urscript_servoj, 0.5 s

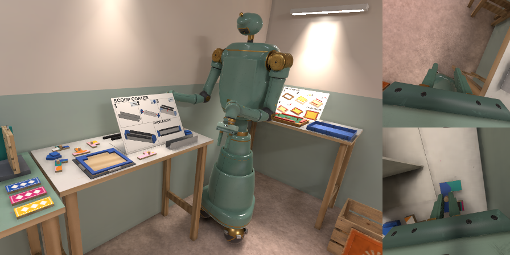R joints 13 8 3 88 41 -101 20, 461 -299 24, 26 4 -97, 13 -99 0, 12. L joints -2 -3 -10 110 25 -109 58, 383 194 48, 29 8 -95, 26 -97 0, 40. Torso joints 449. Base. Camera 1252 961 516, -60 -73 -32, -79 61 8
servoj([0.2210, 0.1309, 0.0609, 1.5435, 0.7198, -1.7679, 0.3556]) # right
rq_move(227) # right
servoj([-0.0315, -0.0437, -0.1732, 1.9178, 0.4309, -1.9063, 1.0104]) # left
rq_move(162) # left
set_torso([0.449])
set_base([0.000, 0.000, 0.0000])

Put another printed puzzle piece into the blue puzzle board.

servoj([0.2205, 0.1296, 0.0642, 1.5525, 0.7244, -1.7799, 0.3596]) # right
rq_move(255) # right
